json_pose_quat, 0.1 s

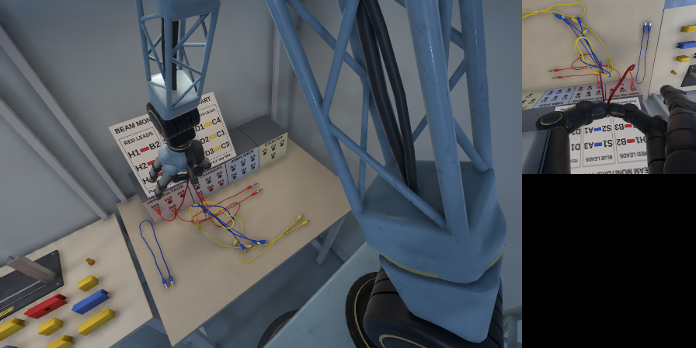R 663 87 396, 27 0 -96, 23 97 7, 0, tips 0 -12 158, 30 95 176, 0 7 161, -30 95 177. Camera 142 217 952, 51 -42 -75, -64 -77 0
{"arm": {"position": [0.663, 0.087, 0.396], "rotation": [0.135, 0.119, 0.983, 0.018], "gripper": 0.000, "thumb": [0.000, -0.012, 0.158], "index": [0.030, 0.095, 0.176], "middle": [0.000, 0.007, 0.161], "ring": [-0.030, 0.095, 0.177]}}

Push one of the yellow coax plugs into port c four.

{"arm": {"thumb": [0.000, 0.004, 0.147], "index": [0.030, 0.095, 0.177], "middle": [0.000, -0.019, 0.141], "ring": [-0.030, 0.095, 0.176]}}
